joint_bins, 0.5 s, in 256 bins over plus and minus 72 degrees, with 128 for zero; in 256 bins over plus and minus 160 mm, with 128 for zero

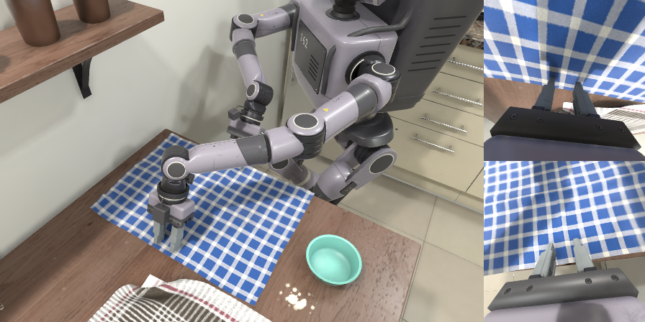R joints 91 -18 -103 73 -119 52 59, 436 239 781, 44 46 -77, 73 -69 1, 36. L joints 87 33 -92 35 -107 74 -127, 648 465 778, 24 29 -93, -75 67 2, 36. Torso joints 221. Camera 588 935 1486, -17 -69 -70, -97 22 2

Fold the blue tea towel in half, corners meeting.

127 127 127 127 128 127 128 98 127 127 128 127 128 127 128 99 128
